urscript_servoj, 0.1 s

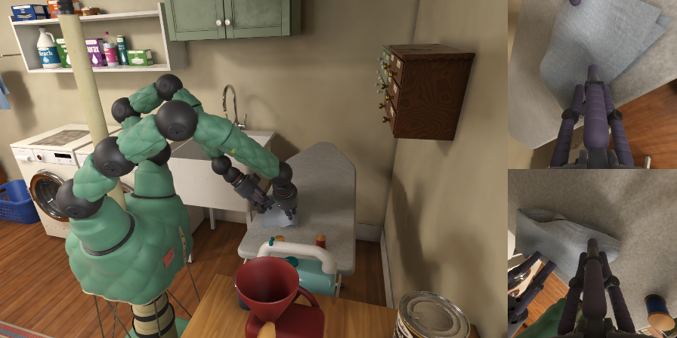R joints -25 54 5 85 12 31 -53, 558 195 927, 4 47 -88, 93 -34 -14, 17. L joints 12 -39 88 100 35 -22 -80, 454 259 908, 68 13 -72, -21 -91 -35, 30. Torso joints 229. Camera 737 -728 1544, -29 86 -42, 95 30 -5
servoj([-0.4438, 0.9366, 0.0928, 1.4791, 0.2146, 0.5420, -0.9311]) # right
rq_move(212) # right
servoj([0.2161, -0.6865, 1.5281, 1.7533, 0.6103, -0.3861, -1.3884]) # left
rq_move(180) # left
set_torso([0.229])

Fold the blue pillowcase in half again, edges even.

servoj([-0.4439, 0.9385, 0.0947, 1.4794, 0.2159, 0.5359, -0.9325]) # right
servoj([0.2186, -0.6912, 1.5404, 1.7420, 0.5946, -0.3806, -1.3723]) # left
